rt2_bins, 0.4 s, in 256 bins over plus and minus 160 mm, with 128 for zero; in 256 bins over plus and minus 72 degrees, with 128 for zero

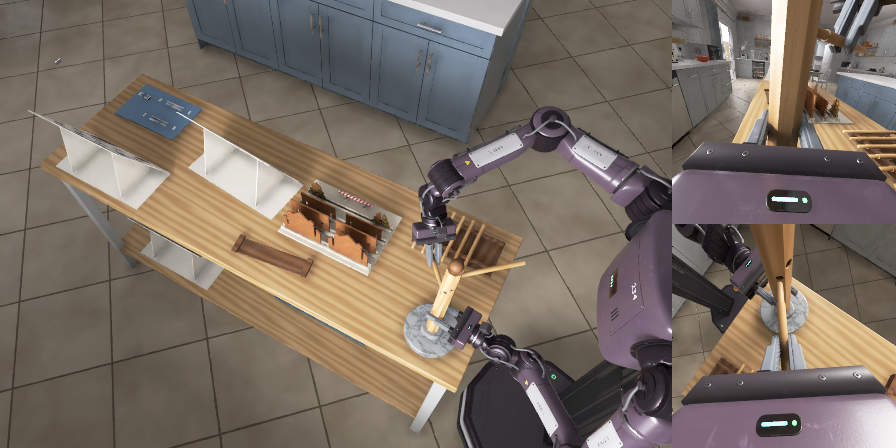R 535 -107 1121, -19 43 -89, 91 42 1, 11. L 500 -9 1015, 94 -34 0, -34 -94 0, 38. Base. Camera 599 615 2375, 16 -52 -84, -96 -26 -2

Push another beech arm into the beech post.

0 124 137 128 128 128 128 255 128 128 128 128 128 128 255 128 128 128
